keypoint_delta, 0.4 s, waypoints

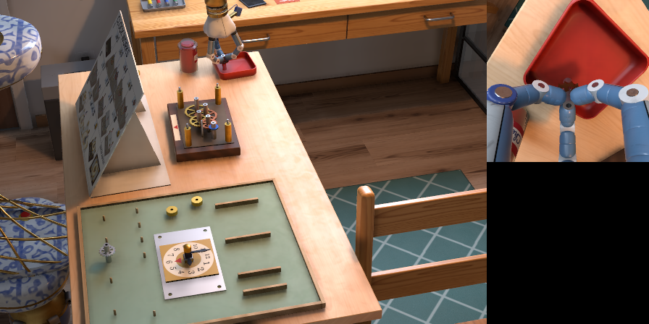R -76 1147 2052, 7 100 1, 41 -2 -91, 7, tips 0 -11 131, 10 6 132, -10 5 132. Base. Camera 1183, -1 59 80, 100 2 0

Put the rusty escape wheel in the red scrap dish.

R499500501499501504503501496t500497500i501501500m497501500 B500500500
